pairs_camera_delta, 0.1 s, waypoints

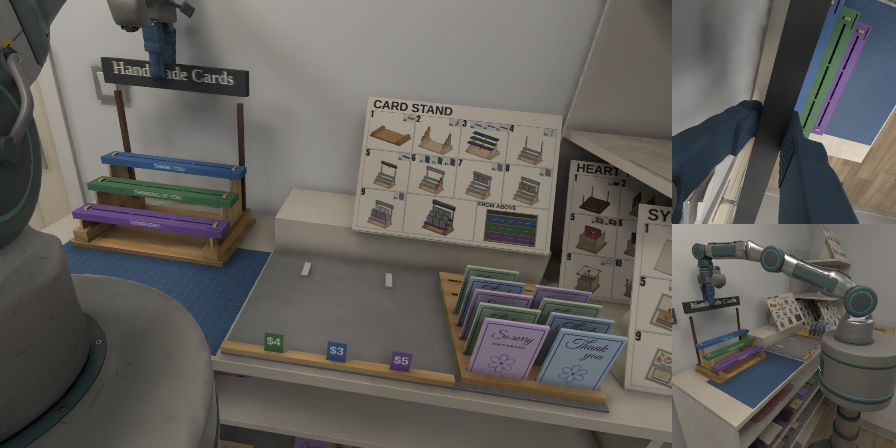R -398 -344 865, -8 90 43, -13 42 -90, 23. Base. Camera 478, 8 -89 -45

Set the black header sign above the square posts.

position x=-1 y=+5 z=+3 rotation rx=+0.7 ry=+0.1 rz=-0.1 grip=-11 | base forward=+0 left=-1 turn_left=+0.0
